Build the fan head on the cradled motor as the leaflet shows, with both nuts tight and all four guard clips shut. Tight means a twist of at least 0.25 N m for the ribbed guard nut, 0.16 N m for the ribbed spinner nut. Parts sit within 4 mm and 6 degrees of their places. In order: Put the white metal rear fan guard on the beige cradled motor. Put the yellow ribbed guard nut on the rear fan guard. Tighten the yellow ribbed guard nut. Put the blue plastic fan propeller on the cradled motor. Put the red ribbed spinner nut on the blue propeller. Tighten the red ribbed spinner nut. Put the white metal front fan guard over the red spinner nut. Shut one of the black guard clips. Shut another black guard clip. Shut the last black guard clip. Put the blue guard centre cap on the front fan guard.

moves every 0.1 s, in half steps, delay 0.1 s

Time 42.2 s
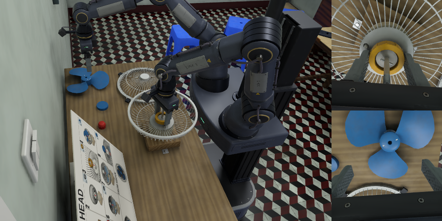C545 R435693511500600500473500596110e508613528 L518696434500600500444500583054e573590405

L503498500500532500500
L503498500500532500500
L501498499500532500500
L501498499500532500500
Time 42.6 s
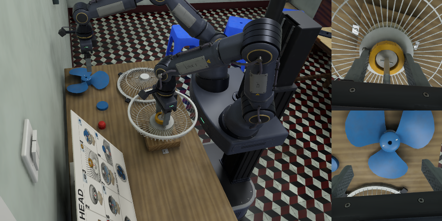C545 R435693511500600500473500596110e508613528 L518696434500600500464500593054e573590404

L501498499500532500500
L501498499500532500500
L501498499500532500500
L501498499500532500500
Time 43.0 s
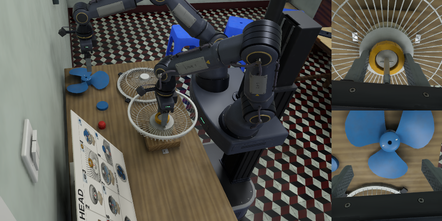C545 R435693511500600500473500596110e508613528 L518696434500600500484500599054e573591402

L501498499499532501500
L501498499499532501500
L503498500500532500500
L503498500500532500500
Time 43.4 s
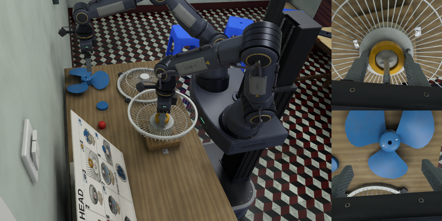C545 R435693511500600500473500596110e508613528 L518696435500600500507500600054e572591401

L503498500500532500500
L503498500500532500500
L503498500500532500500
L503498500500528500500
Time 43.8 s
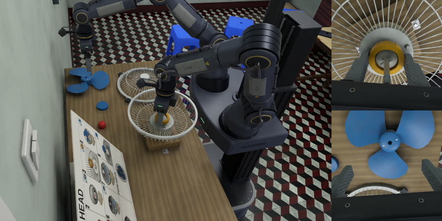C545 R435693511500600500473500596110e508613528 L518696435500600500530500595054e572592400

L501498499500516500500
L501498499500506500500
hold
hold
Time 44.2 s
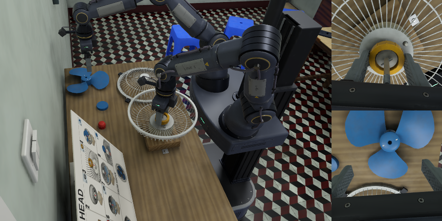C545 R435693511500600500473500596110e508613528 L518696435500600500540500592054e572592400

L501498499500508500500
L503498500500536500500
L501498501500562500500
L501498501500576500500
